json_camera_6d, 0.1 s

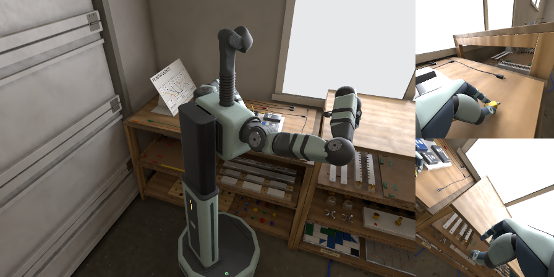R 603 -24 1157, 17 86 49, 57 -49 66, 14, tips 13 21 104, 13 58 105, 6 37 62, -9 34 55. L 408 28 1595, 47 88 -1, -76 40 -51, 0, tips 14 -31 104, 13 -49 106, 5 -37 57, -9 -34 52. Base. Camera 996, -3 -81 -58
{"right": {"position": [0.603, -0.024, 1.157], "rotation": [-0.806, -0.168, 0.568, 0.568, -0.490, 0.661], "gripper": 0.014, "thumb": [0.013, 0.021, 0.104], "index": [0.013, 0.058, 0.105], "middle": [0.006, 0.037, 0.062], "ring": [-0.009, 0.034, 0.055]}, "left": {"position": [0.408, 0.028, 1.595], "rotation": [0.445, -0.249, -0.860, -0.762, 0.399, -0.510], "gripper": 0.000, "thumb": [0.014, -0.031, 0.104], "index": [0.013, -0.049, 0.106], "middle": [0.005, -0.037, 0.057], "ring": [-0.009, -0.034, 0.052]}, "base": [0.000, 0.000, 0.000]}

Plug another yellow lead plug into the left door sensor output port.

{"right": {"position": [0.603, -0.024, 1.157], "rotation": [-0.806, -0.168, 0.568, 0.568, -0.491, 0.661], "gripper": 0.014, "thumb": [0.013, 0.021, 0.104], "index": [0.012, 0.058, 0.105], "middle": [0.005, 0.037, 0.061], "ring": [-0.009, 0.034, 0.055]}, "left": {"position": [0.409, 0.004, 1.584], "rotation": [0.476, -0.147, -0.867, -0.774, 0.398, -0.493], "gripper": 0.000, "thumb": [0.016, -0.058, 0.090], "index": [0.019, -0.019, 0.089], "middle": [0.005, -0.037, 0.054], "ring": [-0.009, -0.034, 0.050]}, "base": [0.000, 0.000, 0.000]}
